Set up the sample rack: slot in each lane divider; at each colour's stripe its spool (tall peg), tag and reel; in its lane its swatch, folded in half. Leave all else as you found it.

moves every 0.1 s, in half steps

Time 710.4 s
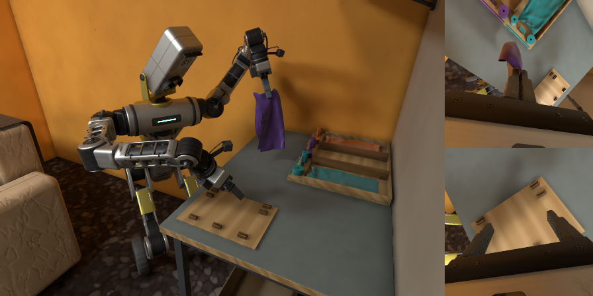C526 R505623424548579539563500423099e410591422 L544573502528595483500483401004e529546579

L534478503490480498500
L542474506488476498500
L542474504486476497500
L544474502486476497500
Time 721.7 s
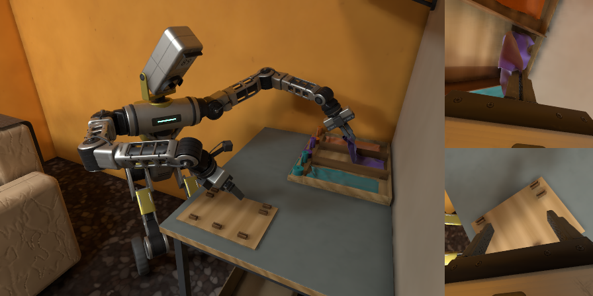C526 R505623424548579539563500423099e410591422 L633620506558578476572437470004e552569570

L470530511505506514500
L472530511505506514500
L470530511506506512500
L470530509506506512500
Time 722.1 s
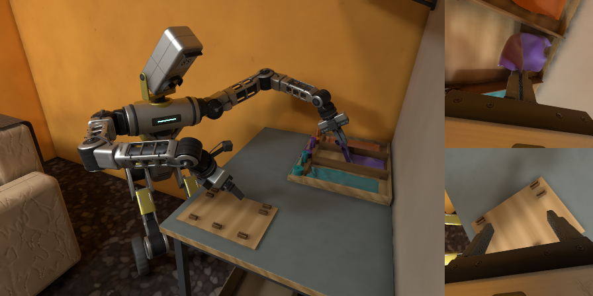C526 R505623424548579539563500423099e410591422 L627626508549584477576446464004e551570572

L472530509507506514500
L474530509509504518500
L478528509509504518500
L480528509509504518500
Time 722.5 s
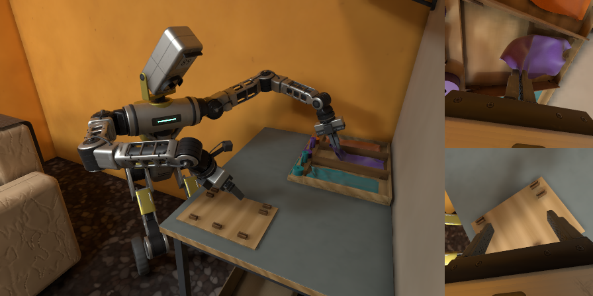C526 R505623424548579539563500423099e410591422 L622633510537591480581458458004e552572572

L480528511509504518500
L480528511509504518500
L486518507
L496506504502502504500
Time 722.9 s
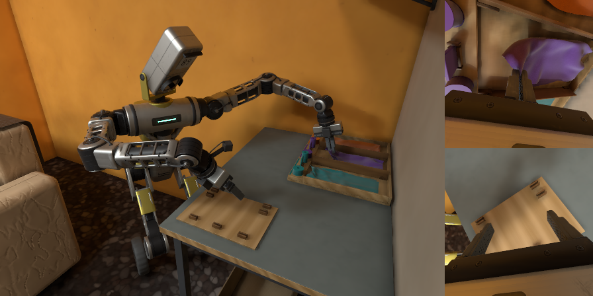C526 R505623424548579539563500423099e410591422 L618637512528595484583468455003e553575571

L500498500
hold
L498500500
L492504504
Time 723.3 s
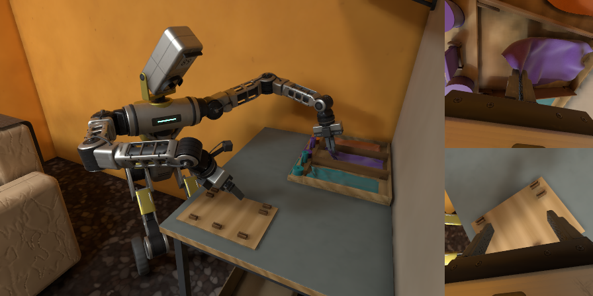C526 R505623424548579539563500423099e410591422 L618637512527595484583469454003e553575571

L486506507502500500500
L486506509
L486506507
L484510509500500502500
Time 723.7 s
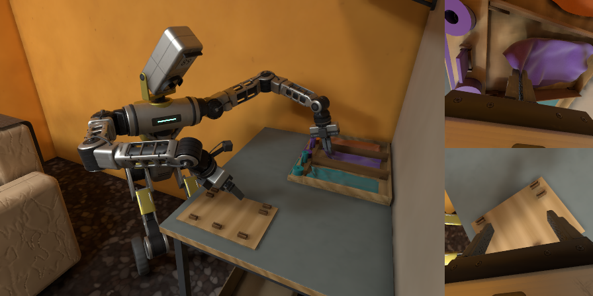C526 R505623424548579539563500423099e410591422 L615639513527595485583469454003e552573573

L486510509
L492504506500500502500
hold
hold
hold
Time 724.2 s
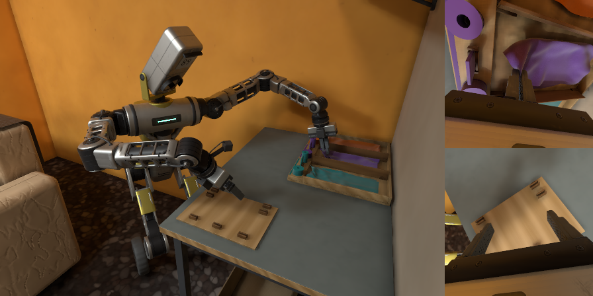C526 R505623424548579539563500423099e410591422 L613640514526595485584470454003e551572574

L498510500508500512500e513514482
L498518502513500521500
L498516502509500516500
L500506502504500506500
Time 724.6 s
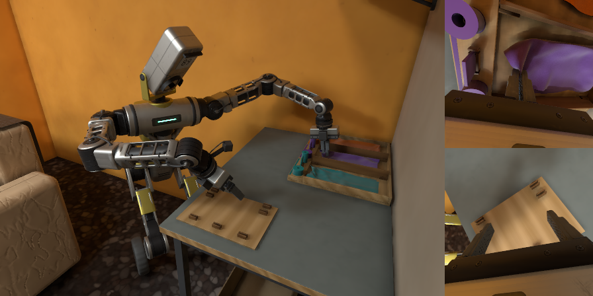C526 R505623424547579539563500423099e410591422 L613642515516598491586481453003e554576570

hold
L500500500
hold
L500498500500500500536
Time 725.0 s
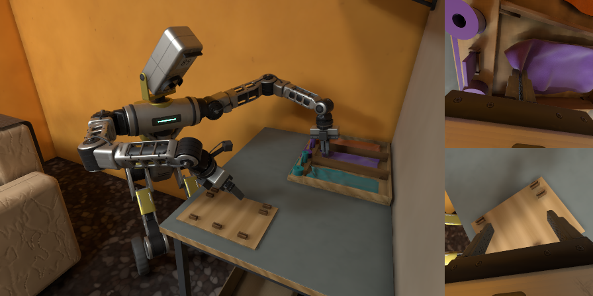C526 R505623424548579539563500423099e410591422 L613642515516598491586482453003e554576570

hold
L500500500
hold
L500500500
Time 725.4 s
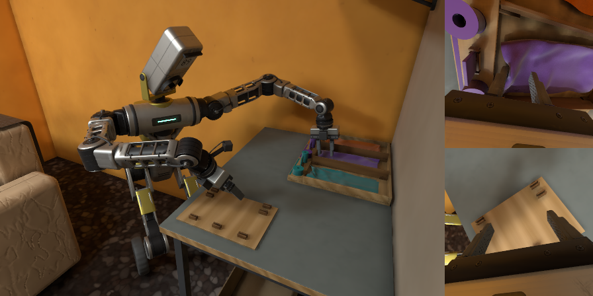C526 R505623424548579539563500423099e410591422 L613642515516598491586482453039e554576570

L500496500
L500492500
L500484500
L498480500
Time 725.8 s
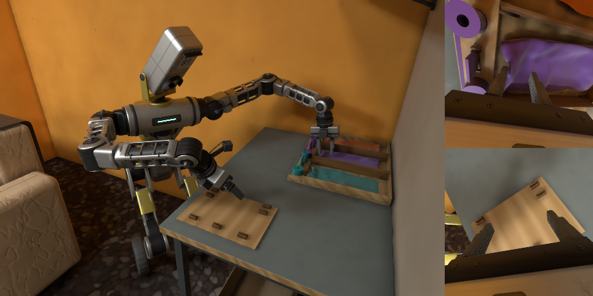C526 R505623424548579539563500423099e410591422 L613640515516598491586482453039e554576570

L500478500
L502480500
L502480500
L502476498498500498500
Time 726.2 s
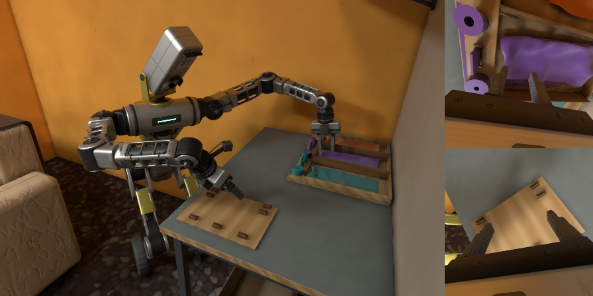C526 R505623424548579539563500423099e410591422 L613635515516598491586482453039e553574570

L516458493494500492500
L532442489493500486500
L542434490491500482500
L542432492489500482500
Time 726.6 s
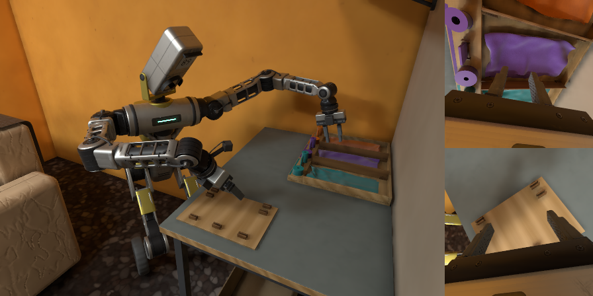C526 R505623424548579539563500423099e410591422 L620623513526595485584470454039e553571570

L540430492489500482500
L536436489491500482500
L524460493494500488500
hold
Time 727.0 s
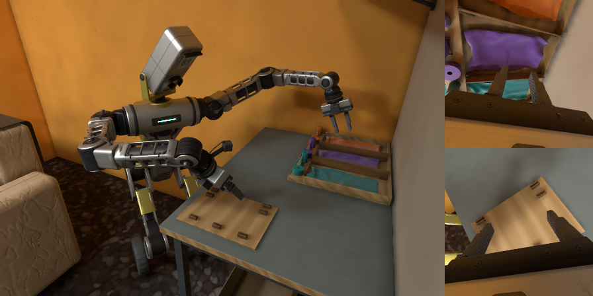C526 R505623424548579539563500423099e410591422 L626612511536591480580459456039e552569569

hold
hold
R496494502 L484492505504512498540
R492488504 L468482511510524496540
R488482506 L457476516512530494540e481492533
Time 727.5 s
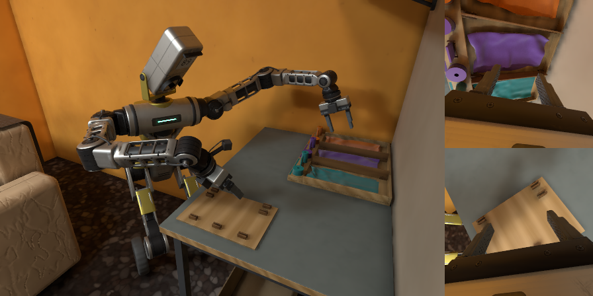C526 R504622424548579539563500423099e409590422 L623610512536591480575459448080e551569572

R490482508 L457476516512530494530
R490482508 L459478516512530496500
R490482508 L461480516512530496500
R490484506 L459482518512530496500
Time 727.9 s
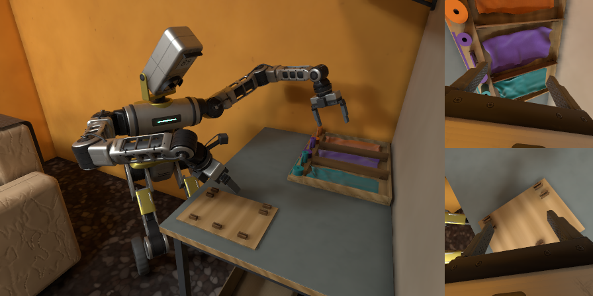C526 R502618426548579539563500423099e407589421 L614605516535592480559462429110e546567579

R490484506 L457480518512530494500
R490484508 L457478516512530494500
R490484508 L459478516512530496500
R488484506 L459480516512530496500
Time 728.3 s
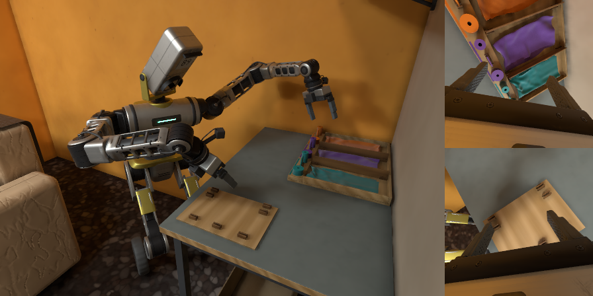C526 R499614427548579539563500423099e405587421 L605601520534592481540467415110e541565584

R488482504 L459482514512530496500
R488482506 L457486514512530498500
R488482508 L457490514512530498500
R488482508 L457492518512530498500
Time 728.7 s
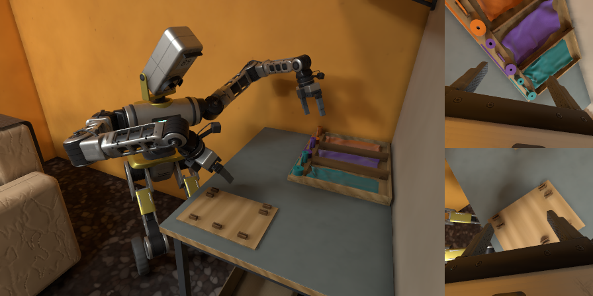C526 R497611428548579539563500423099e402586421 L596598523532593481519474405110e537564589

R488482506 L457494518512530500500
R490484506e488486500 L459496516512530500500e479496519
R488486508 L459498514512530500500
R486486509 L459496518512530498500
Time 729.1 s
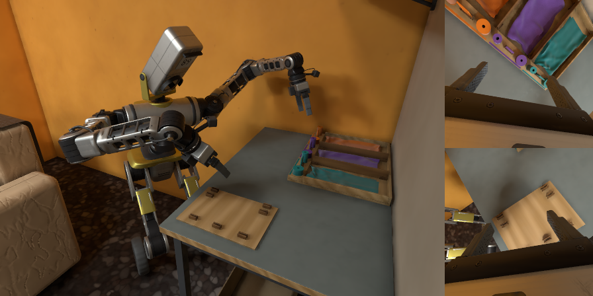C526 R494607430548579539563500423099e399583421 L587597526528594483497483401110e532564593

R486486509 L459494518510530498500
R488486508 L457494518512530500500
R488486506 L459496518512530500500
R486484505 L459498518512530498500
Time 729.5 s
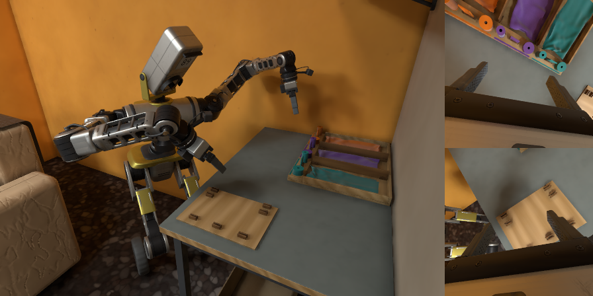C526 R491604431548579539563500423099e397582420 L578595530525596485474492404110e528565597

R488484508 L461498518510528498500
R492490506 L474498511506518500500
hold
hold
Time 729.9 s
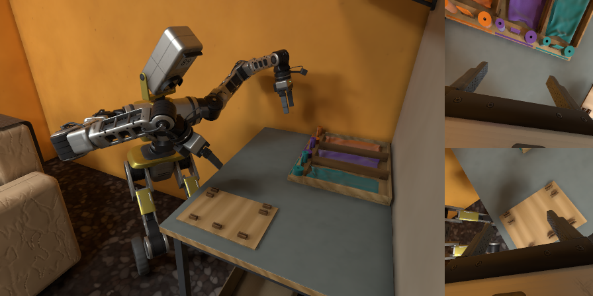C526 R489602432548579539563500423099e395581420 L572595533524596486461496408110e526566600

hold
hold
hold
hold
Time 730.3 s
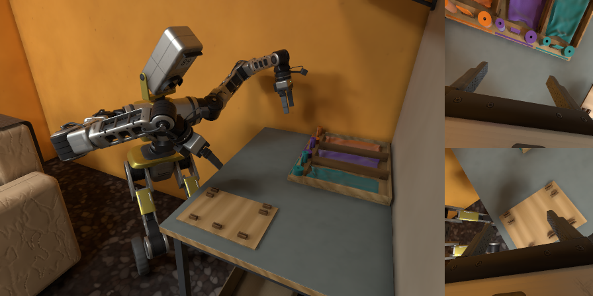C526 R489602432548579539563500423099e395581420 L572595533524596486461496408110e526566600

hold
hold
hold
